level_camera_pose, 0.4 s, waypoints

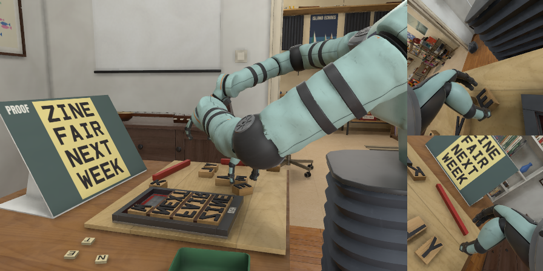R -13 191 1058, 1 100 0, -99 1 14, 50, tips 13 8 104, 17 71 105, 3 71 105. L 107 258 807, 0 100 0, -89 0 -46, 55, tips 12 -6 104, 18 -74 105, 3 -73 105. Base. Camera 313, 0 17 99, 100 0 0
R497548515501600500401501514050t500500500i500500500m500500500 L527564452500600500411500454055t500500500i500500500m500500500 B500500500

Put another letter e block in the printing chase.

R497548515501600500401501514051 L526567452500600499411500454056 B501500500
